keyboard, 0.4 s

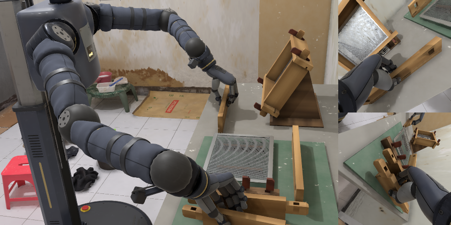R 83 543 646, 48 87 -13, 25 1 97, 10, tips 17 34 124, 22 60 125, 5 58 125, -12 55 121, -28 55 109. L 159 548 1281, 0 100 0, -94 0 33, 10, tips 18 -35 123, 22 -60 125, 5 -59 125, -12 -57 121, -27 -57 109. Camera 1413, -3 41 91, 100 8 0

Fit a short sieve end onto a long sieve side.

R> a10 r56 w4 k5 q5 j2 x10 L> d3 r5 s2 x10
